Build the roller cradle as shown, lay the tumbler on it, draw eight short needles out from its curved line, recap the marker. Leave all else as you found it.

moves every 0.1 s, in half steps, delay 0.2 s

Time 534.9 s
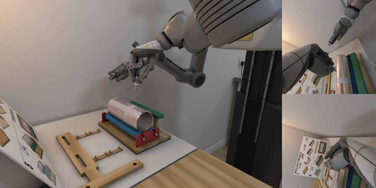C516 R472535445476505403419554523004t517540634i526560635m507560636r489546560e581553519 L497533415474596488587518455001t517459633i526442635m506441636r489453560e535487321

R504494483498494500500t496509497 L498480458530484497500e557500446
R506492475496490499500t496509497 L500482459530484497500
R508490469496488499500t496509497 L500484459530484497500
R509488465496488499500t496509497 L499486461530484495500
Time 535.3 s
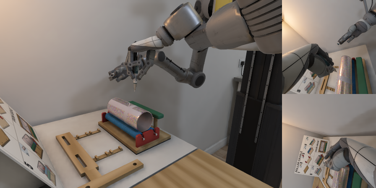C516 R473535442478504403418554521004t517540634i526560635m507560636r489546560e580553519 L497528407478597507593523471001t517459633i526442635m506441636r489453560e547487309

R508488461494486499500t496509497 L499488461530484495500
R508490461494486499500t496509497 L500488459530482497500
R510488461494486499500t496509497 L500488459530482497500t501492498i498506498
R509488463494486499500t496509497m500492496 L499490461530484497500e561498472
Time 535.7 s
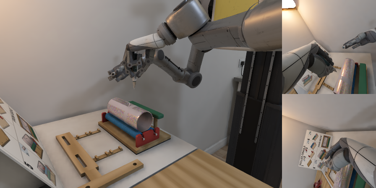C516 R474532434487501401418555511004t517540634i526560635m507560636r489546560e575553519 L496525399480594527596524489001t517459633i526442635m506441636r489453560e561489299

R509488463496486499500t496509497 L499490461530484497500
R509488463496486499500t496509497 L501490463530482497500
R509488463495486497500t496509497m499493496 L501490463530482495500
R507488463495486497500t496509497 L501492463530484495500
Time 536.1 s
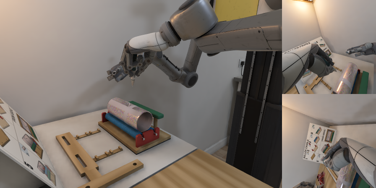C516 R476530426498497400418557500004t517540634i526560635m507560636r489546560e569553519 L495523390478587544597521506001t517460634i526442636m506441635r489453560e575489292

R507488463494486499500t496509497 L502492466530484497500
R507490463494486499500t496509497 L502492467530482497500
R505490464494486499500t496509497 L502492467530482497500
R504492468494486499500t496509497 L502492467530484497500
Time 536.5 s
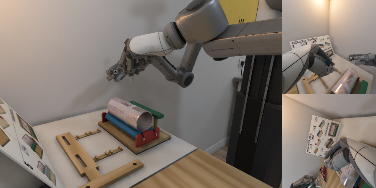C516 R478528417508493401419558489004t517540634i526560635m507559635r489546560e562552517 L495521383475576560596514523001t517460634i526442636m506441635r489453560e587490289

R504494468496486499500t496509497 L503494470530484497500
R504496468496488499500t496510497 L503496472530482495500e541516502
R504496468494488499500t496509497 L505496472530482495500
R504496468494486499500t496509497 L505494472530484497500
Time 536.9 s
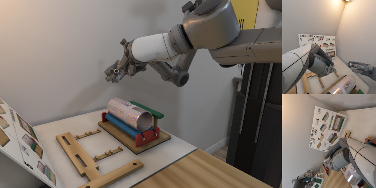C516 R479526409519489402422558478004t517540634i526560635m507559635r489546560e555550516 L495519375469562572593504537001t517460634i526442636m506441635r489453560e598494288

R503498470494486499500t496509497 L505496472530482497500
R503496472494486499500t496510497 L502496474528482496500t501491497i498505498m500505498
R503496472494486499500t496509497 L504496476528484496500
R501498469496486499500t496509497 L503498480530484495500
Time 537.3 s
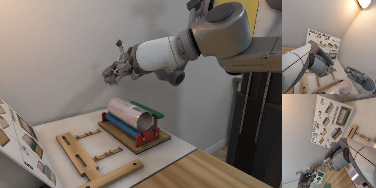C516 R480525401528484405425558468004t517540634i526560635m507559635r489546560e548549514 L495517369460545580587491548001t517460634i526442636m506441635r489453560e608498289

R501498469496488499500t496509497m499493497 L501500486530484497500
R503496470497488497500t496509497 L502500492525484498500
R508494469496490499500t496509497 L500500498519486497500
R509494471498494500500t496509497 L500500502515490498500
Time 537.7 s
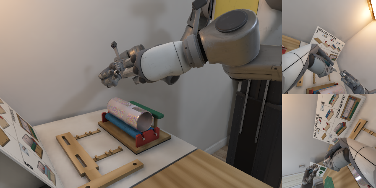C516 R480525394538480410430557458004t517540634i526560635m507559635r489546560e541546511 L495517364452529583580476555001t517460634i526442636m506441636r489453560e615505293

R510494478498496500500t496509497 L501500504511494498500
R510494486t496509497
R508494494t496509497
R504496499t496509497
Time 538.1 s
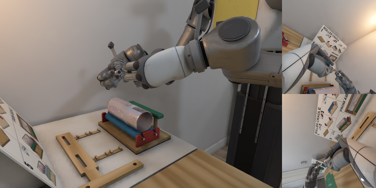C516 R482524388543477412433557453003t517540634i526560635m506559635r489546560e538545507 L495517363446520582575468557001t517460634i526442636m506441636r489453560e618512297

Rt496509497
Rt496509497
Rt496509497
Rt496509497
Rt496509497
R501498504t496509497 L501498504
Rt496509497
Rt496509497
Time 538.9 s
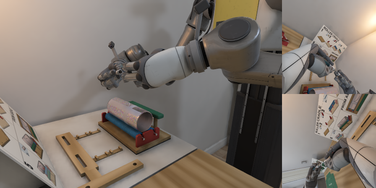C516 R483523387543477413433557452003t517540634i526560635m506559635r489546560e538546506 L495517364446519582575467557001t517460634i526442636m506441636r489453560e618512297

Rt496509497
Rt496509497
R503498503t496509497
Rt496509497 L501498504e495496495
Rt496509497 L501500506
Rt496509497 L500502508
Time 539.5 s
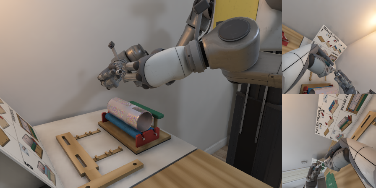C516 R483523387543477413433557452003t517540634i526560635m506559635r489546560e538546506 L494517364446519582575467557001t517460634i526442636m506441636r489453560e617513297

Rt496509497 L502504511
Rt496509497 L502504509
R501498502t496509497 L502502507
Rt496509497m500494497 L501500506
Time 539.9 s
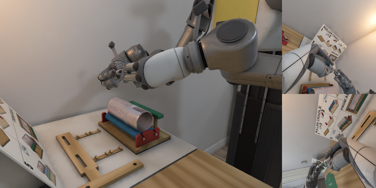C516 R483524387543477413433557452003t517540634i526560635m506559635r489546560e538546506 L494517365446519582575467557001t517460634i526442636m506441636r489453560e617513297

Rt496509497
Rt496509497 L501498504
Rt496509497
Rt496509497
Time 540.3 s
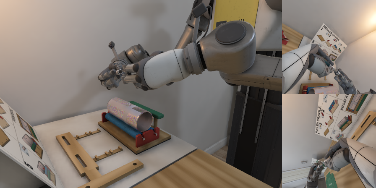C516 R483524387543477413433557452004t517540634i526560635m506559635r489546560e538546506 L494518366446520582575467557001t517460634i526442636m506441636r489453560e616514298

Rt496509497
Rt496509497
Rt496509497 L501500504
Rt496509497 L501500506
Rt496509497 L500498508
Rt496509497 L500498508
Rt496509497 L498500508
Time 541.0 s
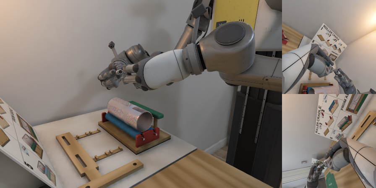C516 R483524387543477413433557452004t517540634i526560635m506559635r489546560e538546506 L494518366446520582575467557001t517460634i526442636m506441636r489453560e616515298

Rt496509497 L498500508
Rt496509497 L498500508
Rt496509497 L498500508
Rt496509497 L498500508
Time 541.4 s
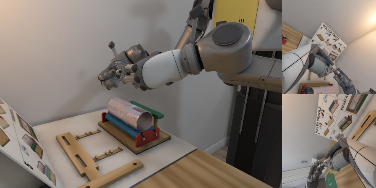C516 R483524387543477413433557452004t517540634i526560635m506559635r489546560e538546506 L493518367446519582575467557001t517460634i526442636m506441636r489453560e615516299

Rt496509497 L498500510
Rt496509497 L498500510
Rt496509497 L500498508
Rt496509497 L501498506
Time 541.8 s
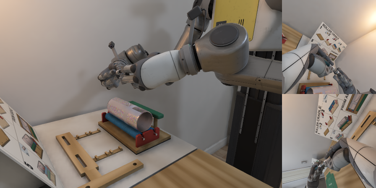C516 R483523387543477413433557452004t517540634i526560635m506559635r489546560e538546506 L493519369446520582575467557001t517460634i526442636m506441636r489453560e614517300

Rt496509497 L501498506
Rt496509497 L498500508
Rt496509497 L498500508
Rt496509497m500494498 L498498508
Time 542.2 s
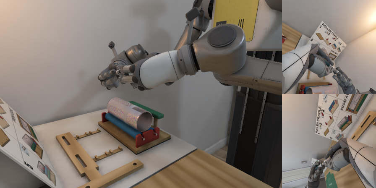C516 R483523387543477413433557452004t517540634i526560635m506559635r489546560e538546506 L492519370446520582575467557001t517460634i526442636m506441636r489453560e613518301

Rt496509497 L500498508
Rt496509497 L500500508
Rt496509497 L498500508
Rt496509497 L499500506
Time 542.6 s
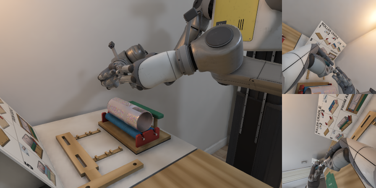C516 R483524387543477413433557452004t517540634i526560635m507560636r489546560e538546506 L491519371446520582575467557001t517460634i526442636m506441636r489453560e612519301

Rt496509497m500494497 L501500506
Rt496510496i499497499m500493496 L500500508
R501498502t496512496i499496499m499492496 L501498502
Rt496513495
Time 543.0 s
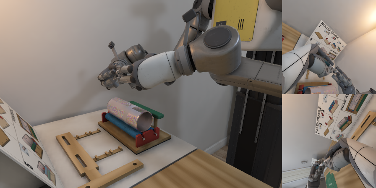C516 R483524387543477412433557452004t517540634i526560635m507560636r489546560e538546506 L491520372446520582575467557001t517459634i526442636m506441636r489453560e611520302

Rt496513496
Rt496513496
Rt496512496 L503498503
Rt496512496
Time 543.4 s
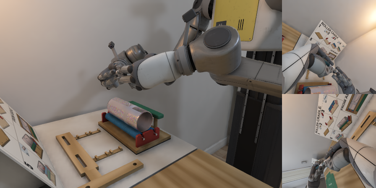C516 R483524387543477413433557452003t517540634i526560635m506559635r489546560e538546506 L491520372446520582575467557001t517459634i526442636m506441636r489453560e611520302

Rt496512496m500491496 Lt501491497m500506497
Rt496512496 Lt501487496i498507497m500508496
Rt496512496 Lt501487496
Rt496512496m500492496 Lt501486495i498508497m500509496
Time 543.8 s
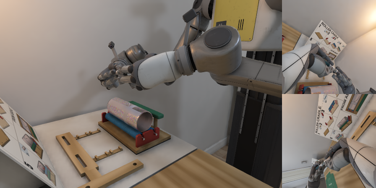C516 R483524387543477413433557452003t517541634i526560635m506559635r489546560e538546506 L491520372446520582575467557001t517459634i526442636m506441636r489453560e611520302

Rt496512495 Lt501486495
Rt496513495 Lt501486495
Rt496513495 L501500504t501487495
Rt496513496 Lt501487495
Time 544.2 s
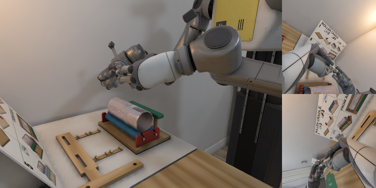C516 R483524387543477413433557452003t517540634i526560635m507559636r489546560e538546506 L491520372446520582575467557001t517459634i526442635m507441636r489453560e611520302

Rt496512496 L499498506t501487495
Rt496512496 L499498506t501487495
Rt496513496 L501500506t501487495
Rt496513496 L501500506t501487495
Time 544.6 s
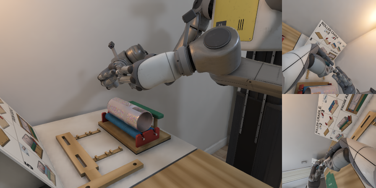C516 R483524387543477413433557452003t517540634i526560635m507559636r489546560e538546506 L491520372446520582575467557001t517459633i526442635m507441636r489453560e611521302

Rt496513496 L501500506t501487496
Rt496513495 L501500506t501486495
Rt496513495 L501500506t501486495
Rt496513495
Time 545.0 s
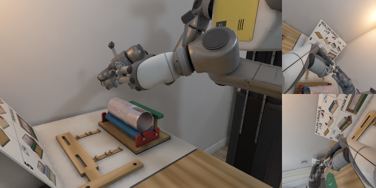C516 R483524387543477413433557452003t517540634i526560635m507559636r489546560e538546506 L491520373446520582575467558001t517459633i526442635m507441636r489453560e611521303

Rt496513496 L499498506
Rt495513496 L498498508
Rt495513496
Rt496513495 L501500506
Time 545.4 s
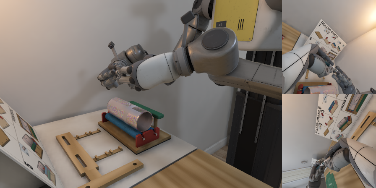C516 R482524387543477412433557452003t517540634i526560635m507559635r489546560e538546506 L490520373446520582575468558001t517459633i526442635m507441636r489453560e610522303

Rt496513495 L501500506
Rt496513495 L500498508
Rt495513496
Rt495513496 L498498508
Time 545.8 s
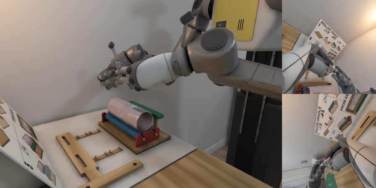C516 R482524388543477412433557453003t517540634i526559635m507559635r489546560e538546507 L490521374446520582575467558001t517459633i526442635m507441636r489453560e610522304

Rt495513496 L498500508
Rt495513496 L498500508
Rt496513496 L498498508
Rt496513496
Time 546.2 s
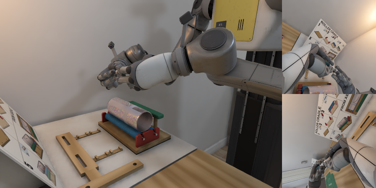C516 R482524388543477412433557453003t517539634i526559635m507559635r489546560e538546507 L490521374446520582575467558001t517459633i526442635m507441636r489453560e609522304

Rt496514496 L498498508
Rt496514495 L498498508
Rt496514495 L500498508
Rt496514495m499493497 L500500508
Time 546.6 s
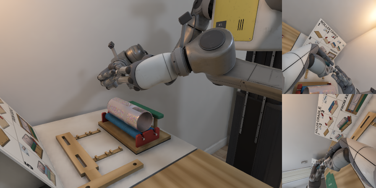C516 R482524388543477412433557453004t517539634i526559635m507559635r489546560e538546507 L490521374446520582575467558001t517459633i526442635m507441636r489453560e609523304

Rt495514495 L498500510
Rt495513496
Rt495513496 L498498508
Rt495513496 L498498508
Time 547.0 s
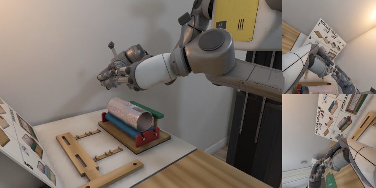C516 R482524388543478412433557453003t517540634i526559635m507559635r489546560e538546507 L489521375446520582575467558001t517459633i526442635m507441636r489453560e609523305

Rt495514495 L498498510
Rt495514495
Rt495514495 L500498510
Rt495513495 L499500512
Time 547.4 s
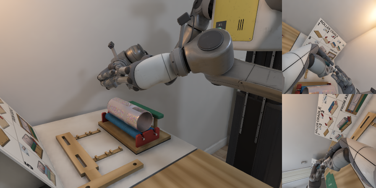C516 R482524388543478412433557453003t517539634i526559635m507559635r489546560e538546507 L489521375446520582575467558001t517459633i526442635m507441636r489453560e608523305

Rt495513495 L497500512
R501498502500500500500t495513495 L502498500
Rt495513496 L504496501
Rt495513496
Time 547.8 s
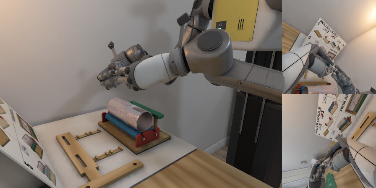C516 R482524388543478412433557453003t517539634i526559635m507559635r489546560e538546507 L489521376446520582575468558001t517459633i526442635m507441636r489453560e608524305

Rt495513496
Rt495514495
Rt495514495
Rt495514495
Rt495513496 L501498502t503488496i498507497
Rt495513496
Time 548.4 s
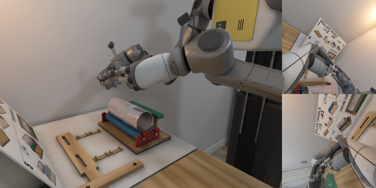C516 R482524388543478412433557453003t517539634i526559635m507559635r489546560e538546507 L489521375446520582575467558001t517459633i526442635m507441636r489453560e608524305

Rt495513496 L500498500t503489497i498506498
Rt495514495 Lt503489497m499508496
Rt495513495 L502498500t503490497
Rt495513495 L502498500t503490497
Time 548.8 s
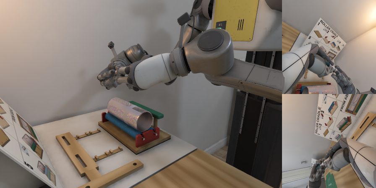C516 R482524388543478412433557453004t517540634i526559635m507559635r489546560e538546507 L489521375446520582575467558001t517459634i527442635m507441636r489453560e608524305

Rt495513495 L502498500
Rt495513495
Rt495513495 L502498500
Rt495513495 L502496499
Rt495513496i499496498
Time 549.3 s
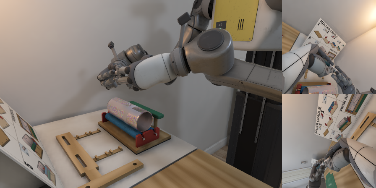C516 R482524388543478412433557453003t517540634i526560635m507559636r489546560e538546507 L489521375446520582575467557001t517460634i526442636m506441636r489453560e609523305

R501498502t495513496 Lt503490497
Rt495513496 L504498499t503490497
Rt495513495 Lt503490497
Rt495513495 L504498499t503490497
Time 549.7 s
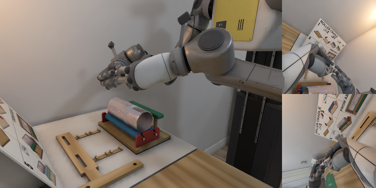C516 R482524388543478412433557453003t517540634i526560635m507560636r489546560e538546507 L489521375446520582575467557001t517460634i526442636m506441636r489453560e609523304

Rt495513495
R501498502t495512496m500492496 L501498502
Rt495512496
Rt495513496 Lt503489497m500507497
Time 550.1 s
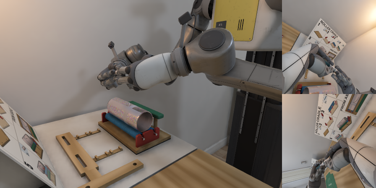C516 R482524388543478412433557453003t517540634i526560635m507559636r489546560e538546507 L489521374446520582575467557001t517460634i526442636m506441636r489453560e609523304

Rt495513496
Rt495513496
Rt495513495 Lt503490496
Rt495512496i499497499m499493497 Lt503491497i498505498m500506497
Rt496509497m499494497 Lt501496499i499502499m500503499
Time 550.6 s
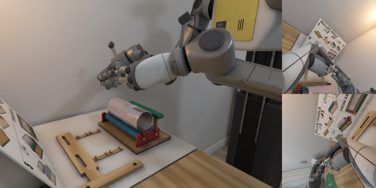C516 R482524388543478412433557453004t517540634i526560635m507559635r489546560e538546507 L489521374446520582575467557001t517460634i526442636m506441636r489453560e609523304

Rt496509497 Lt500500501i500499500m500499500
Rt496509497 Lt500501500
Rt496509497 Li500499500m500499500
Rt496509497 Lt500501500m500499500
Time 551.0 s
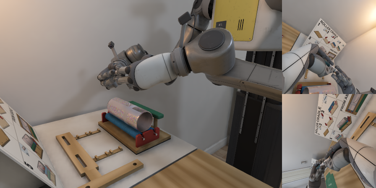C516 R482524388543478412433557453004t517540634i526560635m506559635r489546560e538546507 L489521374446520582575467557003t517460634i526441636m506441636r489453560e609523304

Rt496509497 Lt500502500i500498500m500497500
Rt496509497 Lt500503500i500498500m500496500
Rt496509497 Li500498499
Rt496509497 Lt500501500m500499500
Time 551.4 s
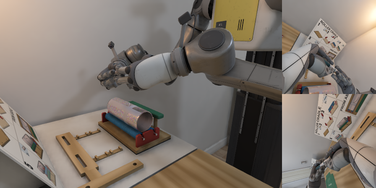C516 R482524388543478412433557453004t517540634i526560635m506559635r489546560e538546507 L489521374446520582575467557007t516462635i527439636m506439636r489453560e609523304

Rt496509497 Lt500499500i499498500m500499500r500502505
Rt496509497 Lt500503500i499495500m500496499r500503507
Rt496509497 Lt500502500m501496499r500503507
Rt496509497 Lr500501505
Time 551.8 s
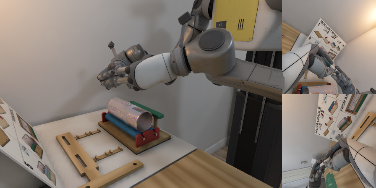C516 R482524388543478412433557453004t517540634i526560635m506559635r489546560e538546507 L489521374446520582575467557011t516464634i526437635m506436636r489454561e609523304

Rt496509497 Lr500500504
Rt496509497 Lt499504500i500496500m500497500
Rt496509497 Lt499505500i500495500m500495500
Rt496509497
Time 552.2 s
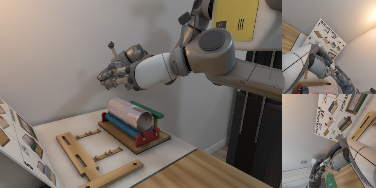C516 R482524388543478412433557453004t517540634i526560635m506559635r489546560e538546507 L489521374446520582575467557017t516466634i526433635m507432635r489456570e609523304

Rt496509497
Rt496509497 Lt500501500
Rt496509497 Li500499500
Rt496509497 Lt499504500i500496500m500497500
Rt496509497 Lt499505500i500495500m500495500
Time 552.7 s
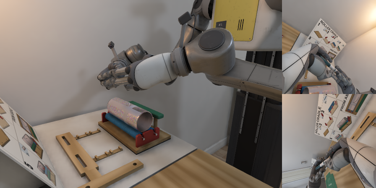C516 R482524388543478412433557453004t517540634i526560635m506559635r489546560e538546507 L489521374446520582575467557027t515471634i526428635m507427635r489456571e609523304

Rt496509497
Rt496509497
Rt496509497
Rt496509497
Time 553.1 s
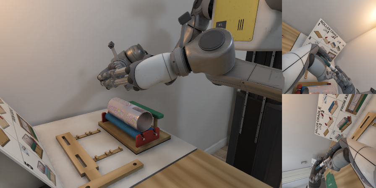C516 R482524388543478412433557453004t517540634i526560635m506559635r489546560e538546507 L489521374446520582575467557037t514476634i526423635m507422635r489456571e609523304

Rt496509497 L502498500502498500500t499504499i500496500m500497500
Rt496509497 L504498499504498501500t500501500i500499500m499500500
Rt496509497 L507498498507496504500t500503500i500497500m500497500
Rt496509497 L507500496511494505500t500501500i500499500m500499500
Rt496509497 L508500494513492505500t499504500i500495500m500495500
Rt496509497 L510502494515490506500t499507500i500493500m500493500
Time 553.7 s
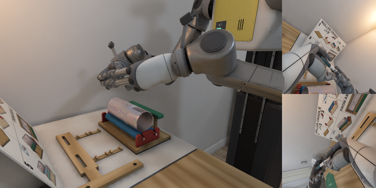C516 R482524388543478412433557453004t517540634i526560635m506559635r489546560e538546507 L490521374444516581574466558041t514478634i526421635m506421635r489456571e611525306

Rt496509497 L510502494517488508500t498510500i500490500m500490500
Rt496509497 L509502496517490508500
Rt496509497 L509502496515490506500
R503498503498500500500t496509497 L511504497515490506500
